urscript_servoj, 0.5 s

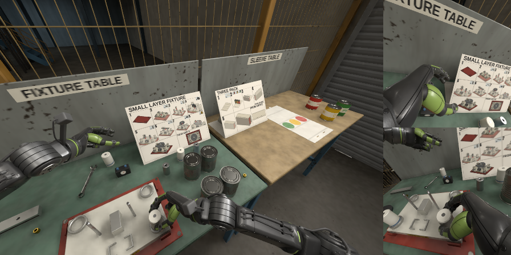R joints 31 28 -66 127 33 -48 77, 293 115 85, -33 73 -60, 92 40 -2, 35, tips 15 21 124, 24 70 125, 6 72 125, -10 43 56, -22 42 51. L joints 20 74 -16 125 41 -51 111, 515 302 232, 54 -61 -57, -75 -67 1, 60, tips 14 -9 125, 24 -84 126, 6 -84 126, -10 -40 66, -21 -39 59. Torso joints 438. Base. Camera 109 2 582, 80 0 -60, 0 -100 0
servoj([0.5431, 0.4913, -1.1576, 2.2082, 0.5717, -0.8458, 1.3363]) # right
rq_move(163) # right
set_thumb([0.015, 0.021, 0.124]) # right
set_index([0.024, 0.070, 0.125]) # right
set_middle([0.006, 0.072, 0.125]) # right
set_ring([-0.010, 0.043, 0.056]) # right
set_little([-0.022, 0.042, 0.051]) # right
servoj([0.3427, 1.2952, -0.2820, 2.1871, 0.7152, -0.8881, 1.9446]) # left
rq_move(95) # left
set_thumb([0.014, -0.009, 0.125]) # left
set_index([0.024, -0.084, 0.126]) # left
set_middle([0.006, -0.084, 0.126]) # left
set_ring([-0.010, -0.040, 0.066]) # left
set_little([-0.021, -0.039, 0.059]) # left
set_torso([0.438])
set_base([0.000, 0.000, 0.0000])

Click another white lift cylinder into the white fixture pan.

servoj([0.5450, 0.4910, -1.1571, 2.2081, 0.5739, -0.8464, 1.3362]) # right
rq_move(92) # right
set_thumb([0.015, 0.008, 0.124]) # right
set_index([0.024, 0.085, 0.125]) # right
set_middle([0.006, 0.085, 0.125]) # right
set_ring([-0.010, 0.042, 0.061]) # right
set_little([-0.021, 0.040, 0.056]) # right
servoj([0.3406, 1.2965, -0.2812, 2.1860, 0.7157, -0.8858, 1.9447]) # left
rq_move(94) # left
set_thumb([0.015, -0.008, 0.124]) # left
set_index([0.024, -0.085, 0.126]) # left
set_ring([-0.010, -0.041, 0.066]) # left
set_little([-0.022, -0.039, 0.059]) # left
set_base([0.000, 0.000, 0.0001])
